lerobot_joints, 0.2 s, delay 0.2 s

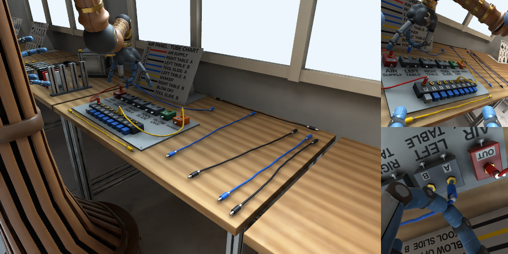R joints -33 16 -16 81 4 -97 24, 485 169 107, 0 0 -100, 91 43 0, 0, tips 0 -9 165, 121 0 175, 0 9 167, -121 0 174. L joints 13 -56 33 98 126 -90 34, 123 298 244, 84 -55 2, -19 -26 95, 195, tips 0 110 179, 110 0 179, 0 -109 179, -109 0 179. Torso joints 622. Camera -220 -1006 505, 63 64 -44, 72 -70 0
{"right_j1.pos": -32.9, "right_j2.pos": 16.1, "right_j3.pos": -16.1, "right_j4.pos": 81.4, "right_j5.pos": 4.5, "right_j6.pos": -96.9, "right_j7.pos": 23.7, "right_grip.pos": 0, "right_thumb_x.pos": 0.0, "right_thumb_y.pos": -8.5, "right_thumb_z.pos": 165.3, "right_index_x.pos": 121.0, "right_index_y.pos": 0.4, "right_index_z.pos": 174.5, "right_middle_x.pos": 0.2, "right_middle_y.pos": 8.7, "right_middle_z.pos": 166.5, "right_ring_x.pos": -120.9, "right_ring_y.pos": 0.1, "right_ring_z.pos": 174.5, "left_j1.pos": 13.1, "left_j2.pos": -55.8, "left_j3.pos": 32.9, "left_j4.pos": 97.9, "left_j5.pos": 125.8, "left_j6.pos": -89.8, "left_j7.pos": 33.5, "left_grip.pos": 100, "left_thumb_x.pos": 0.0, "left_thumb_y.pos": 109.8, "left_thumb_z.pos": 178.6, "left_index_x.pos": 110.1, "left_index_y.pos": 0.0, "left_index_z.pos": 178.6, "left_middle_x.pos": 0.0, "left_middle_y.pos": -109.4, "left_middle_z.pos": 179.4, "left_ring_x.pos": -109.3, "left_ring_y.pos": 0.0, "left_ring_z.pos": 179.3, "t1.pos": 622.2}

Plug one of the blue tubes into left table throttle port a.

{"right_j1.pos": -32.9, "right_j2.pos": 16.1, "right_j3.pos": -16.1, "right_j4.pos": 81.4, "right_j5.pos": 4.5, "right_j6.pos": -96.8, "right_j7.pos": 23.7, "right_grip.pos": 0, "right_thumb_x.pos": 0.0, "right_thumb_y.pos": -2.5, "right_thumb_z.pos": 160.4, "right_index_x.pos": 120.6, "right_index_y.pos": 0.3, "right_index_z.pos": 174.7, "right_middle_x.pos": 0.0, "right_middle_y.pos": -0.9, "right_middle_z.pos": 159.6, "right_ring_x.pos": -121.0, "right_ring_y.pos": 0.1, "right_ring_z.pos": 174.4, "left_j1.pos": 13.1, "left_j2.pos": -55.8, "left_j3.pos": 32.9, "left_j4.pos": 97.9, "left_j5.pos": 125.8, "left_j6.pos": -89.8, "left_j7.pos": 33.5, "left_grip.pos": 100, "left_thumb_x.pos": 0.0, "left_thumb_y.pos": 110.3, "left_thumb_z.pos": 178.7, "left_index_x.pos": 110.2, "left_index_y.pos": 0.0, "left_index_z.pos": 178.5, "left_middle_x.pos": 0.0, "left_middle_y.pos": -109.8, "left_middle_z.pos": 179.2, "left_ring_x.pos": -109.9, "left_ring_y.pos": 0.0, "left_ring_z.pos": 179.5, "t1.pos": 622.2}
